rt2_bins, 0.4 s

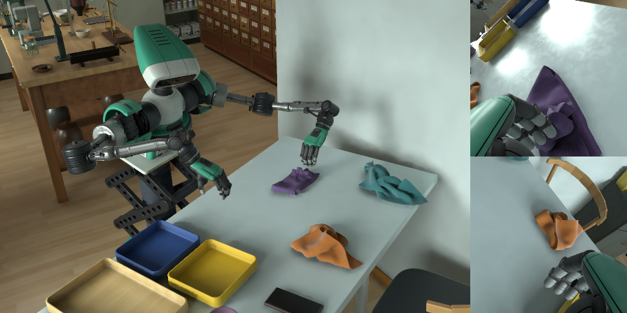R 544 -260 175, 0 0 -100, 91 42 0, 60, tips 15 9 124, 21 84 126, 4 84 125, -13 85 122, -27 87 109. L 615 266 68, 0 -3 -100, 13 99 -3, 37, tips 15 -21 124, 21 -74 125, 4 -74 125, -13 -74 122, -28 -77 110. Base. Camera 1501 -1344 1075, -55 69 -47, 80 59 -6

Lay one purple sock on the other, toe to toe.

0 128 128 128 128 128 128 96 128 128 128 128 128 128 128 128 128 128 128 128 128 128 128 128 127 107 121 129 128 154 128 128 128 128 128 128 128 128 128 128 128 128 128 128 128 128 128 128
